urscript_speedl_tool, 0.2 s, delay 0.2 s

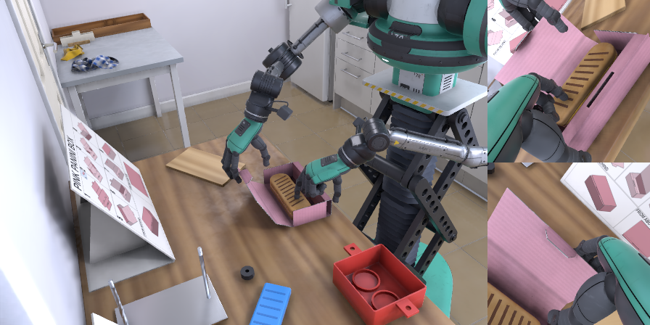R -28 594 871, 17 98 9, -87 19 -45, 69, tips 15 5 124, 21 89 125, 4 89 125, -12 89 122, -28 95 107. L 130 648 814, -11 99 1, 99 11 -11, 55, tips 15 1 124, 15 -94 125, 6 -43 74, -10 -40 66, -21 -39 59. Base. Camera 690, -4 55 84, 100 8 0

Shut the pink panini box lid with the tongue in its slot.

speedl(in_tool([0.059, -0.005, -0.007, 0.00, 0.00, 0.00]), a=5) # right
rq_move(43) # right
set_thumb([0.000, -0.012, 0.000]) # right
set_index([0.000, 0.012, 0.000]) # right
set_middle([0.000, 0.013, 0.000]) # right
set_ring([0.000, 0.013, 0.000]) # right
set_little([0.002, 0.007, -0.002]) # right
speedl(in_tool([0.025, 0.077, -0.071, 0.34, 0.03, 0.27]), a=5) # left
rq_move(113) # left
set_thumb([0.000, 0.000, 0.000]) # left
set_index([0.000, 0.000, 0.000]) # left
set_middle([0.000, 0.000, 0.000]) # left
set_ring([0.000, 0.000, 0.000]) # left
set_little([0.000, 0.000, 0.000]) # left
set_base([0.000, 0.000, 0.00])
